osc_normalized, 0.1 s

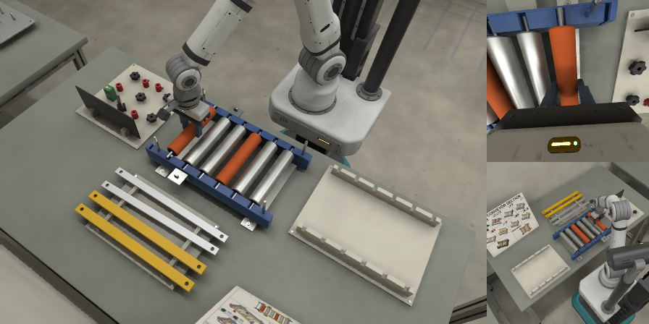R 446 -208 892, 0 0 -100, 2 -100 0, 37. Base. Camera 910 269 1722, -46 -29 -84, -56 83 2

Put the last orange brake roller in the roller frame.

[0.001, -0.001, -0.010, 0.000, 0.000, 0.000, 0.50, 0.000, 0.000, 0.000]
